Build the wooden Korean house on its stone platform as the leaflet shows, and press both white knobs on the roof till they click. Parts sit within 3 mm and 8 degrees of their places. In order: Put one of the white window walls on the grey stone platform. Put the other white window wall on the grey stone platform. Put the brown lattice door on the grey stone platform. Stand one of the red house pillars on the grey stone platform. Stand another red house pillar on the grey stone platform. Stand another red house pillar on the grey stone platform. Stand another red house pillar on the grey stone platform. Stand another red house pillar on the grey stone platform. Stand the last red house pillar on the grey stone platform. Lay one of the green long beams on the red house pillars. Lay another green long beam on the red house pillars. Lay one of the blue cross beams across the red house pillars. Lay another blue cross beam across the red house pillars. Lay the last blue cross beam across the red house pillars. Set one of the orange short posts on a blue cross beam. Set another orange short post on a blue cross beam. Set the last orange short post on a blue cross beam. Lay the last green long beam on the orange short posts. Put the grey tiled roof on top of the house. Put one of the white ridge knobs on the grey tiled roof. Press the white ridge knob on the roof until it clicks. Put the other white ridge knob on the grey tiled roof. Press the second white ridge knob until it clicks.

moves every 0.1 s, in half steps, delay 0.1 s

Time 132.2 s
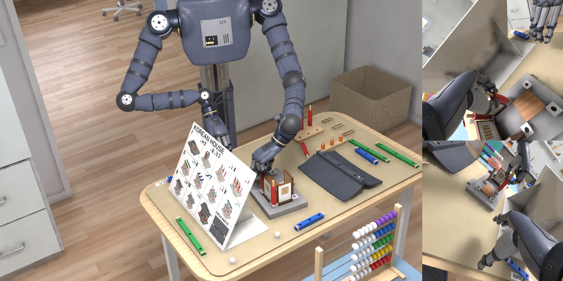C533 R486788683500600500543500410096t515488623i521606624m504606625r487607622l472604602e394733698 L523779623500600499598500520012t515466624i523438625m506440625r490458559l479459554e563731702

L498504500
L500504500
L500506500
L500506500
L498506500
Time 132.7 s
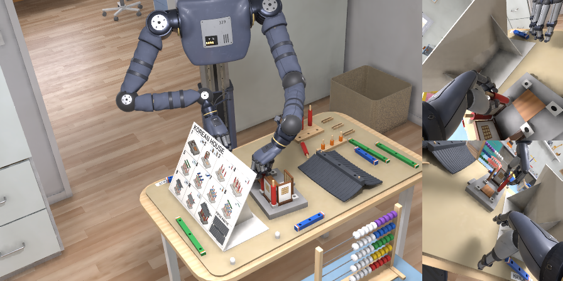C533 R486788683500600500543500410096t515488623i521606624m504606625r487607622l472604602e394733698 L523781623500600499598500520012t515466624i523438625m506440625r490458559l479459554e562731702

hold
hold
hold
L500500502
L500502502
L500504500
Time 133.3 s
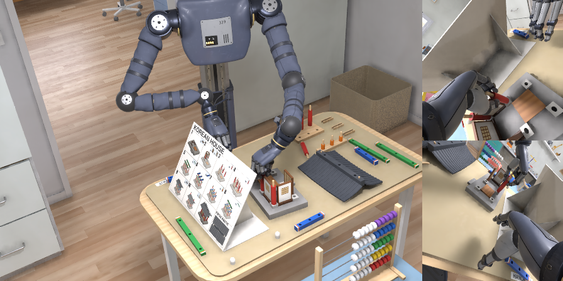C533 R486788683500600500543500410096t515488623i521606624m504606625r487607622l472604602e394733698 L523781623500600499598500520012t515466624i523438625m506440625r490458559l479459554e562731702

L500506500
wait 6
Li500502500r500500501
hold
Lt500497499i500501500m500501500
Lt500499500m500501500r500500499
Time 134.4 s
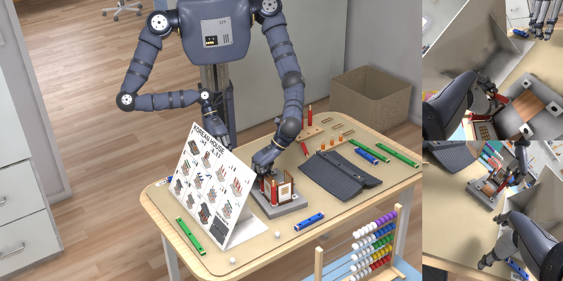C533 R486788683500600500543500410096t515488623i521606624m504606625r487607622l472604602e394733698 L523782623500600499598500520012t515466624i524438626m506440625r490458560l479460554e562731702

Lt500502500i500499500m500499500r500500499
Lt500503500i500497500m500497500
Lt500504500i500496500m500495500
Lt500506500i500495500m500495500r500500501l500500501
Li500498500m500496500r500500502l500501503
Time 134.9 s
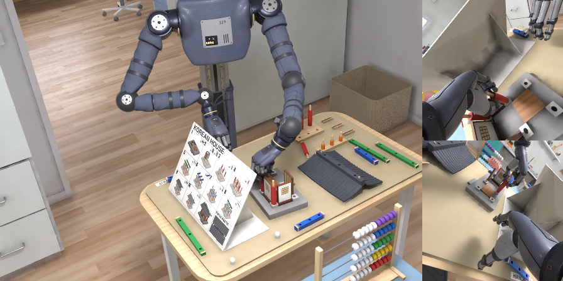C533 R486788683500600500543500410096t515488623i521606624m504606625r487607622l472604602e394733698 L523782623500600499598500520021t515471624i524434626m506435625r490458559l479460554e562731702

Lt500503500i500499500l500501504
Lr500500502l500501504
Lr500500502
Lr500500502
Lr500500502l501500501
Lr500500502
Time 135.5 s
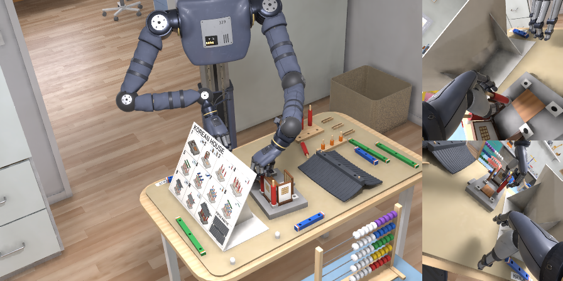C533 R486788683500600500543500410096t515488623i521606624m504606625r487607622l472604602e394733698 L523782623500600499598500520026t515474624i524433626m506433625r490458564l479461559e562731702

hold
Lr500501501l500500501
L500490500r500501501
L500468500
L500442500r500501501
L502424500
L511426515500504500500t500503500i500496500m500496501
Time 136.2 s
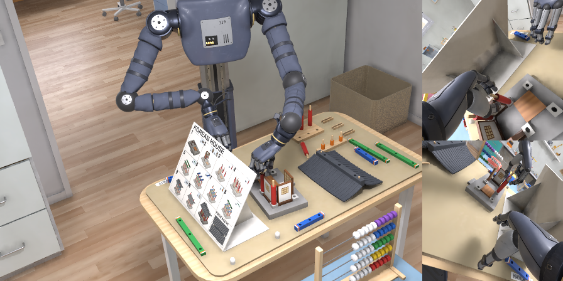C533 R486788683500600500543500410096t515488623i521606624m504606625r487607622l472604602e394733698 L523774623500600499598500520026t515474624i524433626m506433625r490460566l479461560e564730702

L525450546502506500500
L536474570502506500500t500503500m500497500
L541484581502506500500
L541488585
L541492585502504500500
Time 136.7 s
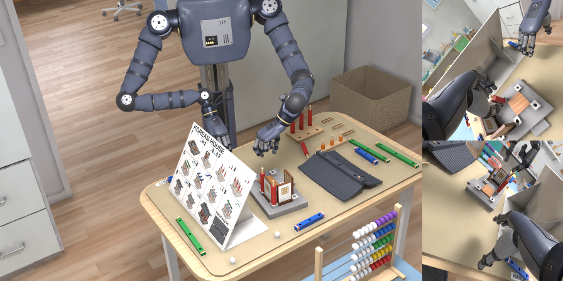C533 R486788683500600500543500410096t515488623i521606624m504606625r487607622l472604602e394733698 L529763636500600499599500516032t515477624i524429626m506429625r490460566l479461560e573733711

L539496582502504500500
L541498581502504500500
L541498583502504500500
L541498585502504500500
L537500584502506500500
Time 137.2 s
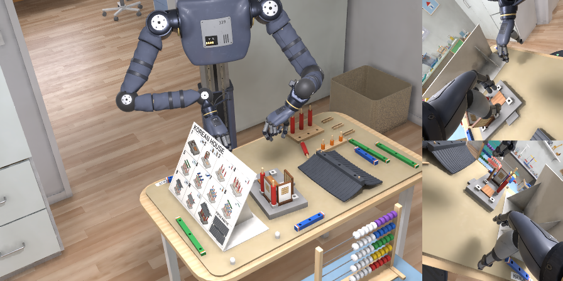C533 R486788683500600500543500410096t515488623i521606624m504606625r487607622l472604602e394733698 L540762658500600499599500513033t515477624i524429626m506429625r490460566l479461560e586737730

L533502584502506500500
L531502584502506500500e532494578
L531500584502506500500e529490580
L531500584502506500500
L531502584502506500500
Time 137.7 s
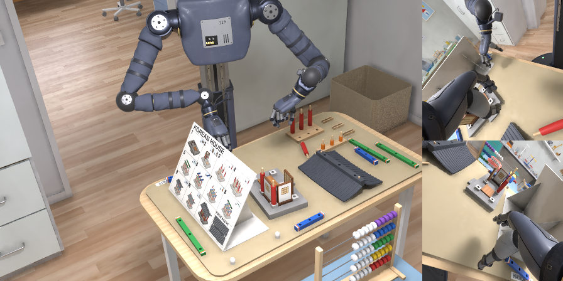C533 R486788683500600500543500410096t515488623i521606624m504606625r487607622l472604602e394733698 L550762681500600499600500508033t515477624i524429626m506429625r490460566l479461560e596736751

L529504586502506500500
L525504588502506500500e519468591
L523506589500506500500e511466593
L525506590500508500500e507462595
L525506590502508500500e499460592
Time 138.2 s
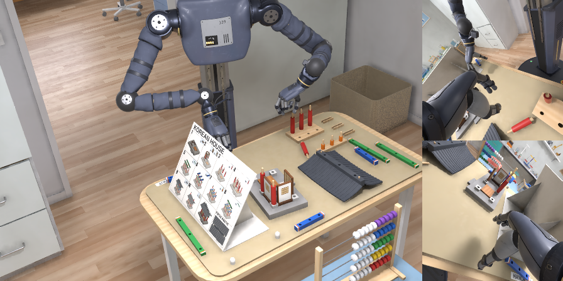C533 R486788683500600500543500410096t515488623i521606624m504606625r487607622l472604602e394733698 L558763707500600499600500501033t515477624i524429626m506429625r490460566l479461560e603725781

L523510587502508500500e487462591
L521520581502508500500e479468583
L520536569502510498500e476478567
L517556549500510498500
L509574523
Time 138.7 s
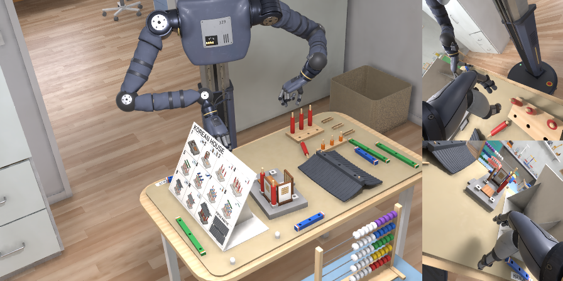C533 R486788683500600500543500410096t515488623i521606624m504606625r487607622l472604602e394733698 L563767727500600500600500494033t515477624i524429626m506429625r490460566l479461560e598718799

L504576504
L500558498
L500540498
L500534500
L500530500
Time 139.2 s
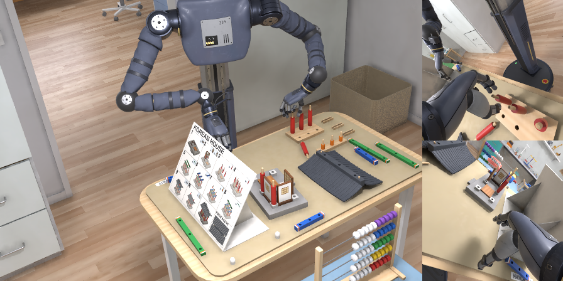C533 R486788683500600500543500410096t515488623i521606624m504606625r487607622l472604602e394733698 L565784730500600500600500492033t515477624i524429626m506429625r490460566l479461560e595721801

L498522500
L498512500
L500506500
hold
hold
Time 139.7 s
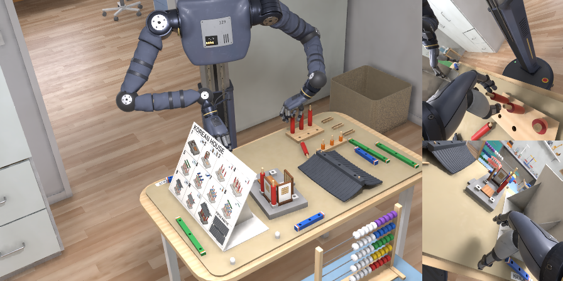C533 R486788683500600500543500410096t515488623i521606624m504606625r487607622l472604602e394733698 L564789730500600500600500492033t515477624i524429626m506429625r490460566l479461560e594723800

hold
Lt500491500i500509500m500507500
Lt500487500i500513500m500512500
Li500509500
Lt501495499i499503499m500502499r500500499l500500499
Lt501493498i499504498m500501499r500500497l500500497
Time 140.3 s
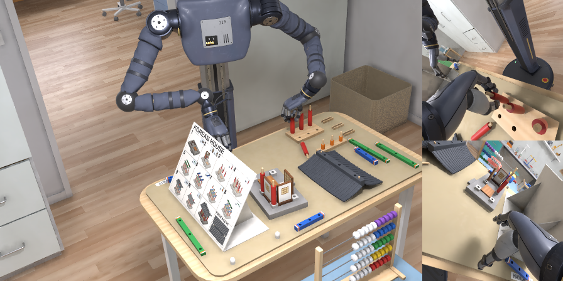C533 R486788683500600500543500410096t515488623i521606624m504606625r487607622l472604602e394733698 L564789730500600500600500492013t514468625i524439626m506439625r490460566l479461560e594723800

Lt501495498i499504498m500500499l501500497
Li500505499m500502500r500500497
Lr500500497l501499498
hold
Lr500499498l500499498
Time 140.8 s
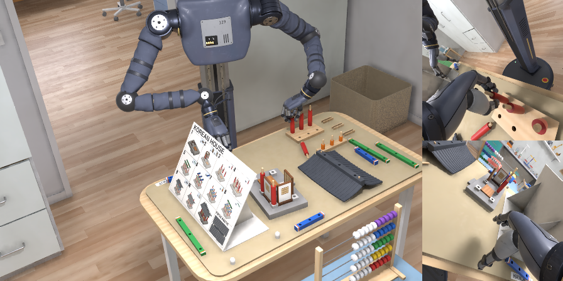C533 R486788683500600500543500410096t515488623i521606624m504606625r487607622l472604602e394733698 L564789730500600500600500492012t514467624i524439626m506439625r490460562l479461557e594723800

hold
L500496500
L500488500
L500482500
L500476500
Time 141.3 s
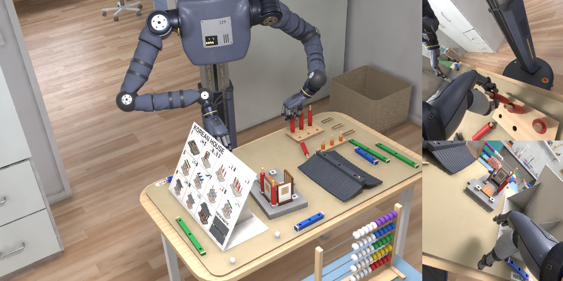C533 R486788683500600500543500410096t515488623i521606624m504606625r487607622l472604602e394733698 L564787730500600500600500492012t514467624i524439626m506440625r490459560l479460555e594722800

L500476502
L500482502
L500488500
hold
hold
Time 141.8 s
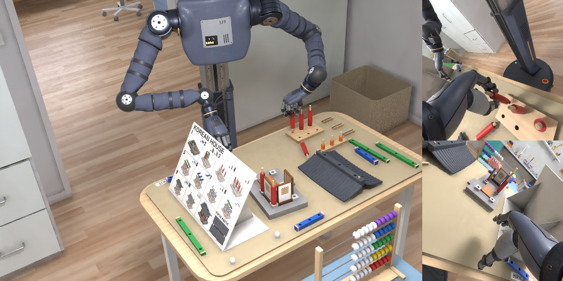C533 R486788683500600500543500410096t515488623i521606624m504606625r487607622l472604602e394733698 L564783730500600500600500492012t514467624i524439626m506440625r490459560l479460555e595720801

hold
L497488488
L491472475500498500500
L486458463502496500500e510516469
L485454455502496500500
L481460445500496500500
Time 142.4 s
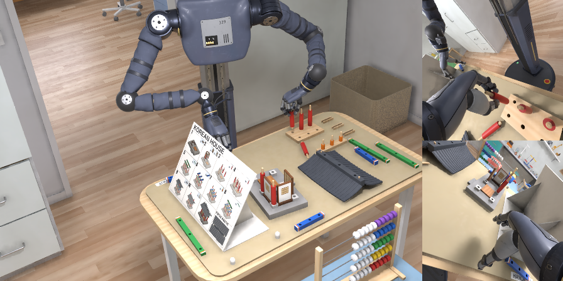C533 R486788683500600500543500410096t515488623i521606624m504606625r487607622l472604602e394733698 L563777725500600500600500493012t514467624i524439626m506440625r490459560l479460555e597722797

L478470437500494500500
L474482434500494500500
L472490436500492500500t502495499m500502499r500499499
L468492436498492502500
L464494436498492502500t502494499l500500499
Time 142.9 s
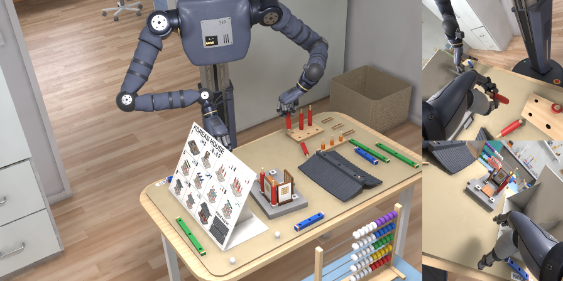C533 R486788683500600500543500410096t515488623i521606624m504606625r487607622l472604602e394733698 L556770707500600501600500499012t515467624i524439626m506440625r490459560l479460555e599731777

L462496438498494500500t502495499e476538436
L461496440500494500500
L459494440500492500500
L461494440498492500500
L461496442498494500500
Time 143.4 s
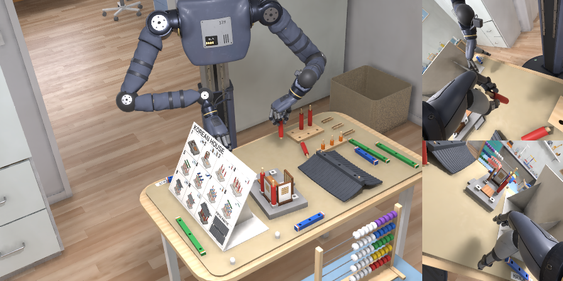C533 R486788683500600500543500410096t515488623i521606624m504606625r487607622l472604602e394733698 L546769692500600501600500505012t515467624i524439626m506440625r490458559l479460554e594738762

L461498442500494502500t501494499i498505499
L461498442500492502500t501495499i499504499
L459498442498492500500
L459500442498494500500
L461502440500496500500e459510444
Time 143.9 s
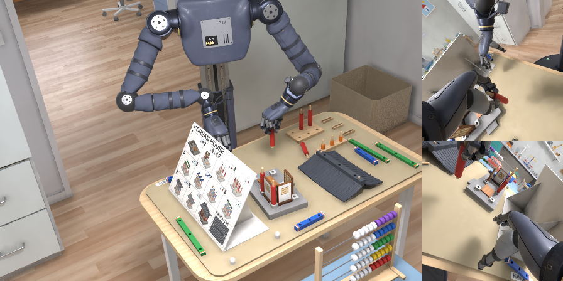C533 R486788683500600500543500410096t515488623i521606624m504606625r487607622l472604602e394733698 L536769676500600500599500512012t515467625i524439626m506440625r490458559l479460554e586743746

L463502440500496500500t501494498i499505498
L461502440498496500500m500502499r500500499
L461504442498496500500t501493498l500499499
L461506442500496500500r500499498
L461508440498496500500
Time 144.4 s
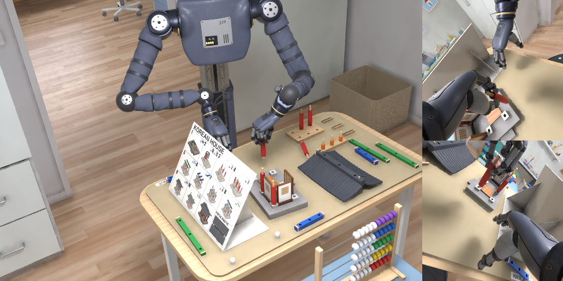C533 R486788683500600500543500410096t515488623i521606624m504606625r487607622l472604602e394733698 L526770660500600500599500515012t515467624i524439625m506440624r490458559l479459554e576744730

L461512440498496500500l500500499
L463520444500496500500
L469528452498494500500
L482532473
L496528492
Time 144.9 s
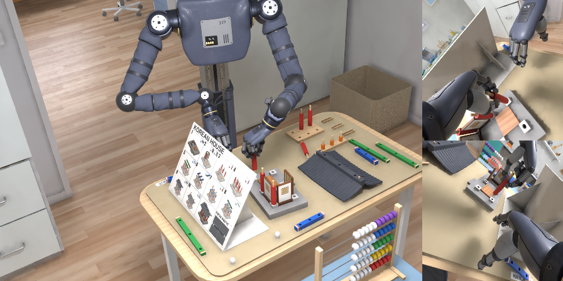C533 R486788683500600500543500410096t515488623i521606624m504606625r487607622l472604602e394733698 L516774644500600501598500519012t515467624i524439625m506440624r490458557l478459552e566741718

L502516502t501494498i499504499
L502504502t500496499m500501500r499500501l501500501
hold
Lr500501502
Lt501495499l500501501
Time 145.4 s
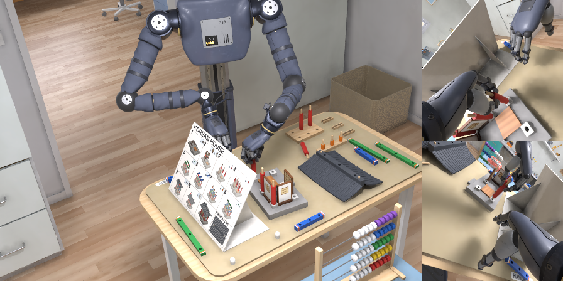C533 R486788683500600500543500410096t515488623i521606624m504606625r487607622l472604602e394733698 L515778643500600500598500520012t514467624i524439625m507440625r490458558l479459553e565742718

hold
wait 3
L498500500
L496500500
L496502500
L498504500
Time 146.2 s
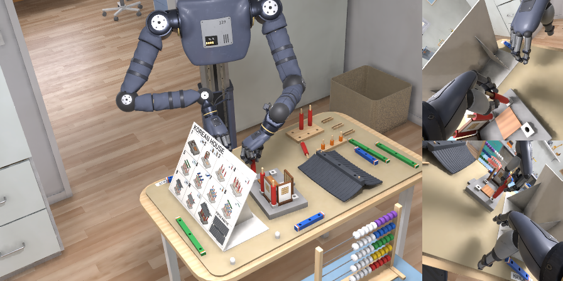C533 R486788683500600500543500410096t515488623i521606624m504606625r487607622l472604602e394733698 L515778643500600500598500520012t514467624i524439625m507440625r490459559l478460554e565742718

L500506500
L500508500
L500508500
L500508500
L500508500
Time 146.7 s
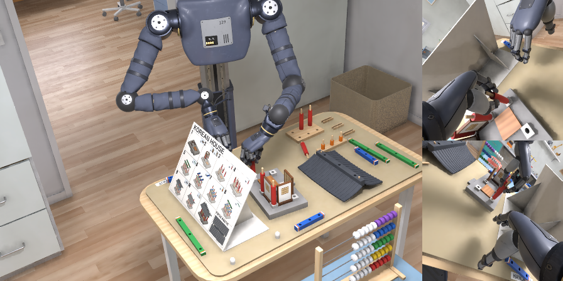C533 R486788683500600500543500410096t515488623i521606624m504606625r487607622l472604602e394733698 L515780643500600500598500520012t514467624i524439625m507440625r490459559l478460554e564742718

L500508500
hold
hold
hold
L500502502
L500506502
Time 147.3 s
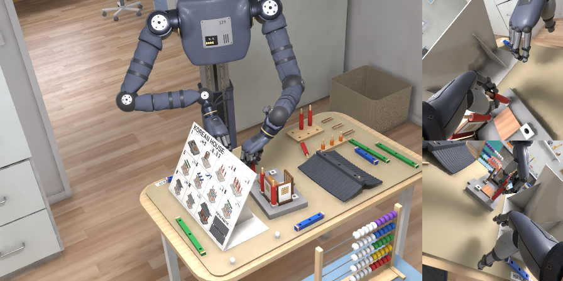C533 R486788683500600500543500410096t515488623i521606624m504606625r487607622l472604602e394733698 L514781643500600500598500520012t514467624i524439625m507440625r490459559l478460554e564742718

Le506498498
hold
hold
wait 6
L500500500
L500502500t502496499i499502499
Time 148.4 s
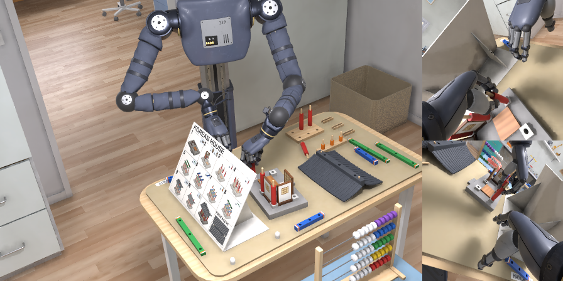C533 R486788683500600500543500410096t515488623i521606624m504606625r487607622l472604602e394733698 L514782643500600500598500520012t514467624i524439626m507440625r490459559l478460554e565742718

Lt501499500i500501500m500501500
Lt500501500i500499500m500499500
Lt499502500i500498500m500497500
Lt499503500i500497500m500496500
Lt500504500i500496500m500495500
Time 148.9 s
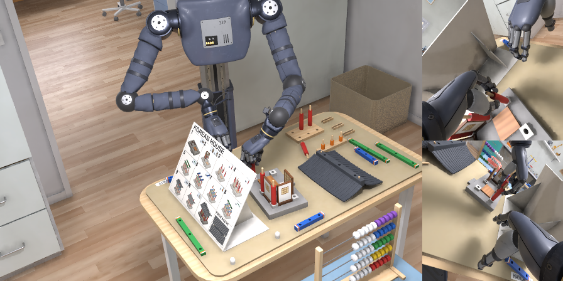C533 R486788683500600500543500410096t515488623i521606624m504606625r487607622l472604602e394733698 L514782643500600500598500520016t514469625i524437626m507439625r490459559l478460554e565742718

Lt500505500i500496500m500495500r500500502l500500502
Lr500501505l500501504
hold
Lr500501503l501501504
Lt501500500r500500502
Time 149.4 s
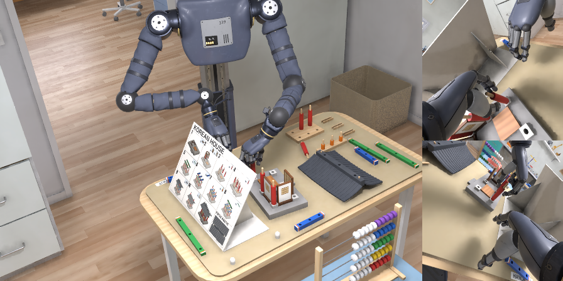C533 R486788683500600500543500410096t515488623i521606624m504606625r487607622l472604602e394733698 L514782643500600500598500520026t514474625i524433626m507433625r490460564l478461558e565742718

hold
hold
L500478500r500500501
L500452500
L500432500
L504426504502496500500t500504500i500496500m500496501
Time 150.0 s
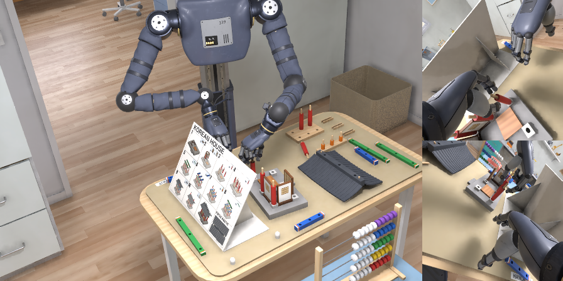C533 R486788683500600500543500410096t515488623i521606624m504606625r487607622l472604602e394733698 L514776643500600499598500520026t515474625i524433626m507433625r490460566l479461560e565741717

L517442513502484500500
L531466526500474500500t500503500
L548480543500472500500m500499500
L559484556500474500500
L565490560500476500500
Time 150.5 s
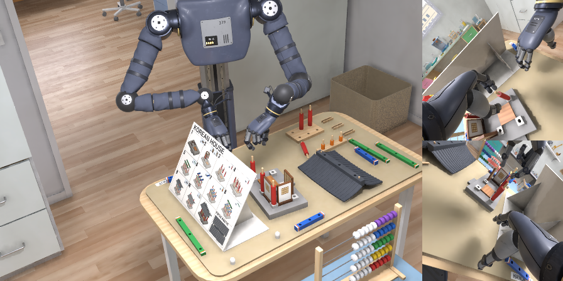C533 R486788683500600500543500410096t515488623i521606624m504606625r487607622l472604602e394733698 L524764652500600500592500540033t515477625i524429626m507429626r490460566l479461560e574743727

L567494562502478500500
L566496562502480500500e539504580
L566496562500480500500e535500582
L565496562500482500500e535494584
L562496564502482500500e535488584
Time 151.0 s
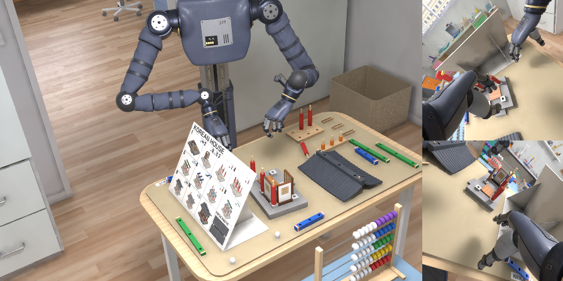C533 R486788683500600500543500410096t515488623i521606624m504606625r487607622l472604602e394733698 L540762667500600499583501556033t515477625i524429626m507429625r490460566l479461560e583744745

L562496564502480500500e531484588
L560498566502480498500e525482592
L556496567500480498500e516480595
L554496569500478500500e506478599
L550500573502478500500e496474604
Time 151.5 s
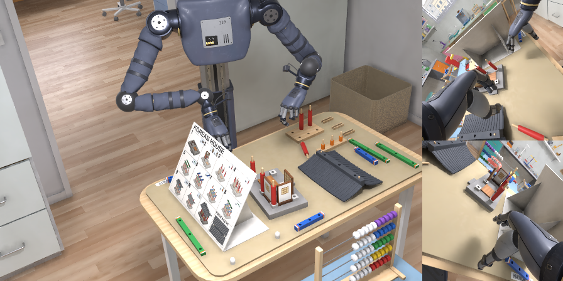C533 R486788683500600500543500410096t515488623i521606624m504606625r487607622l472604602e394733698 L557761685500600499571501570033t515477625i524429626m507429625r490460566l479461560e591739770

L547504579502480500500e484472605
L545506579500480498500
L542506579500482498500
L539504580502482500500
L539504580502482500500
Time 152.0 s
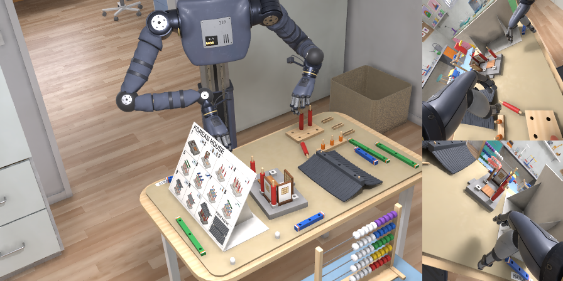C533 R486788683500600500543500410096t515488623i521606624m504606625r487607622l472604602e394733698 L569762706500600499557501582033t515477625i524429626m507429625r490460566l479461560e585732798

L537506580500482500500e435464582
L535506580502482500500e427464576
L535508580502482498500e416470563
L535510582500480498500e413472553
L535514582500476500500e415468547
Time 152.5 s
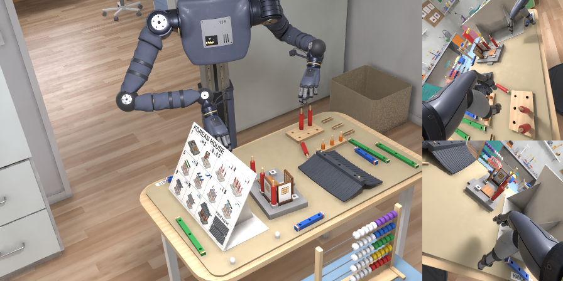C533 R486788683500600500543500410096t515488623i521606624m504606625r487607622l472604602e394733698 L579763728500600500541500591033t515477625i524429626m507429625r490460566l479461560e566722820

L534516576502474500500e424466538
L525528558502474500500e435480520
L514544535500478500500e448500505
L505564514500486500500e464518492
L502576502e481526483
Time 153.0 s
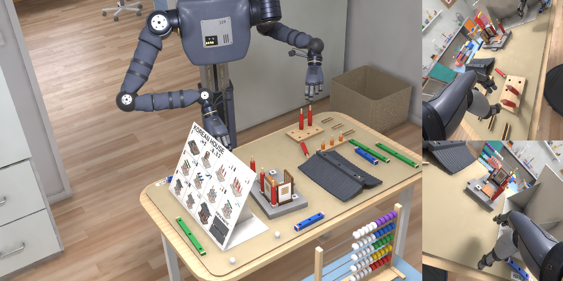C533 R486788683500600500543500410096t515488623i521606624m504606625r487607622l472604602e394733698 L585771743500600499521501598033t515477625i524429626m507429625r490460566l479461560e547716828

L500564498e491524483
L500546498
L500536500
L500530500
L500522500
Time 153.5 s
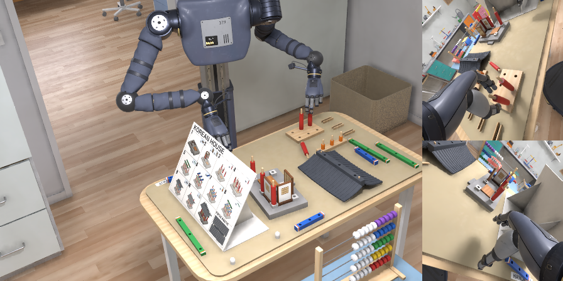C533 R486788683500600500543500410096t515488623i521606624m504606625r487607622l472604602e394733698 L586786743500600500520500598033t515477625i524429626m507429625r490460566l479461560e544722825

L500516500
hold
hold
hold
Lt500491500i500509500m500509500
Lt500487500i500513500m500512500
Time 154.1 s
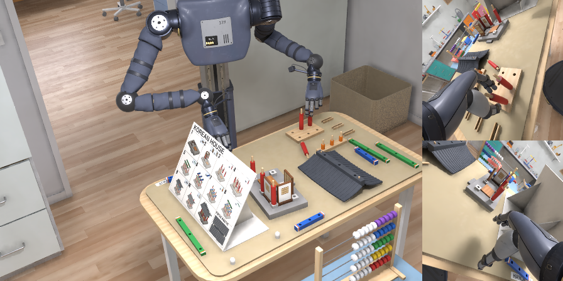C533 R486788683500600500543500410096t515488623i521606624m504606625r487607622l472604602e394733698 L586789743500600500520500598030t515476625i524430626m507431626r490460566l479461560e544723824

Lt500495500i500505500m500504500
Lt501494499i499504499m500503499r500500499l500499499
Lt501493498i499503499m499504498r500500497l500500497
Lt501492498
Lr500500497l500500497
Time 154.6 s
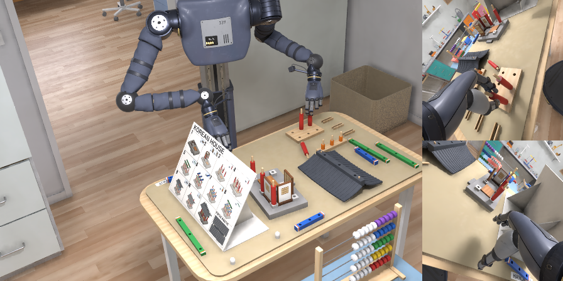C533 R486788683500600500543500410096t515488623i521606624m504606625r487607622l472604602e394733698 L586789743500600500520500598012t516467624i524440625m506438625r490460564l479461557e544723824

Lt500494498r500500497l501499497
Li500503499
Lr500500497l500499498
Lr500500497l500499498
L500496500
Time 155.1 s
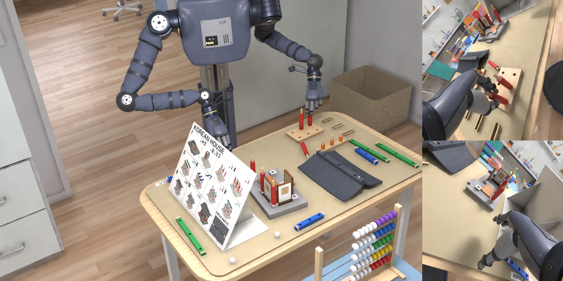C533 R486788683500600500543500410096t515488623i521606624m504606625r487607622l472604602e394733698 L586789743500600500520500598012t515466624i524440625m506438625r490460560l479460554e544723824

L500490500
L500482500r499499499l500499499
L500476500
L500476500
L502482500r500499499
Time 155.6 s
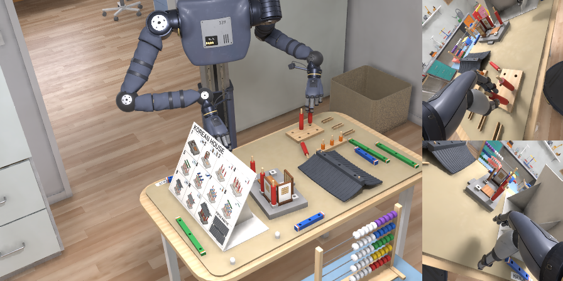C533 R486788683500600500543500410096t515488623i521606624m504606625r487607622l472604602e394733698 L586785743500600500520500598012t515466624i524440625m506438625r490459558l479459552e544722825

L502490500
hold
hold
hold
L505484490500498500500
L509466480500496500500
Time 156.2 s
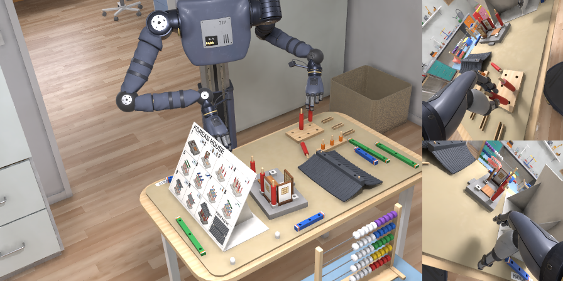C533 R486788683500600500543500410096t515488623i521606624m504606625r487607622l472604602e394733698 L586783743500600500520500598012t515466624i524440625m506438625r490458557l479458552e545721826

L514452471500492500500
L514444463500490500500e525514487
L515440455500488500500e531520482
L513444451500488500500e539524476
L509458440500484500500e540534464
